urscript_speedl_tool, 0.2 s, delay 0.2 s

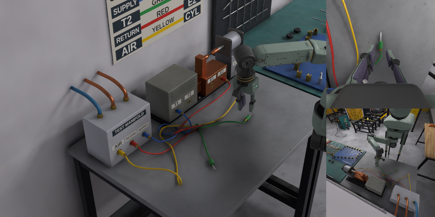R 284 1167 1559, 11 98 14, 81 0 -59, 29. Base. Camera 2048, -2 60 80, 100 4 0

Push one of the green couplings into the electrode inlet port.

speedl(in_tool([-0.010, -0.001, 0.056, 0.00, 0.00, 0.00]), a=5)
rq_move(193)
set_base([0.000, 0.000, 0.00])
